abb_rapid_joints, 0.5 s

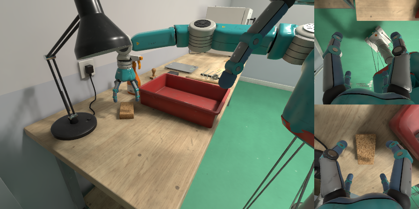R joints 78 57 -90 35 -72 80 42, 575 -533 97, 0 -1 -100, -64 77 0, 111, tips 0 -63 123, 62 0 123, 0 62 123, -63 0 123. L joints 120 24 -76 70 -62 99 -16, 418 -28 362, 0 0 -100, 0 -100 0, 126, tips 0 73 123, 73 0 123, 0 -73 123, -73 0 123. Torso joints 472. Camera 610 114 422, -23 -83 -50, -97 24 5
T_ROB_R: MoveAbsJ [78.4,57.0,-89.6,34.7,-72.2,79.8,41.8], vmax, fine, tool0;
T_ROB_R: g_MoveTo 111.2;
T_ROB_R: Set_thumb [0.0,-62.6,123.4];
T_ROB_R: Set_index [62.2,0.0,123.5];
T_ROB_R: Set_middle [0.0,62.0,123.4];
T_ROB_R: Set_ring [-62.6,0.0,123.4];
T_ROB_L: MoveAbsJ [119.5,24.2,-75.5,70.0,-61.8,98.5,-16.3], vmax, fine, tool0;
T_ROB_L: g_MoveTo 126.1;
T_ROB_L: Set_thumb [0.0,72.7,123.1];
T_ROB_L: Set_index [72.8,0.0,123.1];
T_ROB_L: Set_middle [0.0,-72.8,123.1];
T_ROB_L: Set_ring [-72.8,0.0,123.1];
Set_torso [471.7];

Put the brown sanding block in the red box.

T_ROB_R: MoveAbsJ [73.0,50.8,-88.8,26.1,-71.5,75.9,37.9], vmax, fine, tool0;
T_ROB_R: g_MoveTo 111.5;
T_ROB_R: Set_index [62.0,0.0,123.4];
T_ROB_R: Set_middle [0.0,62.2,123.2];
T_ROB_R: Set_ring [-62.3,0.0,123.3];
